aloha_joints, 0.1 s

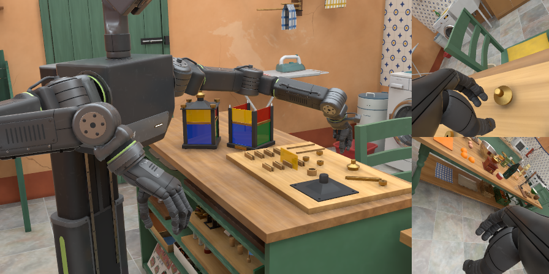R joints 113 96 -107 128 -97 59 -166, 417 -343 226, 0 0 -100, 94 34 0, 40, tips 13 13 104, 18 66 105, 3 66 106, -10 66 102, -23 68 92. L joints 62 72 -72 75 47 -81 94, 487 608 103, -1 -1 -100, -7 -100 1, 26, tips 12 -20 105, 20 -59 106, 5 -58 105, -8 -34 56, -18 -33 50. Torso joints 785. Base. Camera 848 -927 572, -49 83 -26, 87 50 -3
[1.089, 1.264, -1.261, 1.310, 0.828, -1.406, 1.646, 0.32, 0.012, -0.020, 0.105, 0.020, -0.059, 0.106, 0.005, -0.058, 0.105, -0.008, -0.034, 0.056, -0.018, -0.033, 0.050, 1.965, 1.683, -1.872, 2.240, -1.700, 1.038, -2.894, 0.50, 0.013, 0.013, 0.104, 0.018, 0.066, 0.105, 0.003, 0.066, 0.106, -0.010, 0.066, 0.102, -0.023, 0.068, 0.092, 0.785, 0.000, 0.000, 0.000]

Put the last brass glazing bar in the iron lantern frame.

[1.312, 1.046, -1.576, 1.059, 0.929, -1.447, 1.831, 0.32, 0.012, -0.020, 0.105, 0.020, -0.059, 0.106, 0.005, -0.058, 0.105, -0.008, -0.034, 0.055, -0.017, -0.033, 0.050, 1.964, 1.682, -1.873, 2.237, -1.698, 1.036, -2.896, 0.50, 0.013, 0.013, 0.104, 0.018, 0.066, 0.105, 0.003, 0.066, 0.106, -0.010, 0.067, 0.102, -0.023, 0.067, 0.092, 0.785, 0.000, 0.000, 0.000]
